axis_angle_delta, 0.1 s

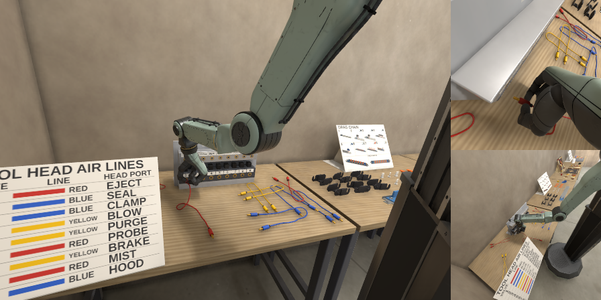R 578 -241 62, 38 24 -89, -63 -64 -44, 1, tips 22 41 128, 24 68 131, 8 54 76, -14 52 67. Base. Camera 103 386 491, 41 -85 -32, -89 -45 6

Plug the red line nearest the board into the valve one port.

position: 0.7 -1.0 -1.9; rotation: 0.54 -0.30 -0.79 5.7; gripper: 0.0; thumb: 0.1 0.4 -0.3; index: 0.1 -0.5 -0.3; middle: 0.0 0.0 0.0; ring: 0.0 0.0 0.0
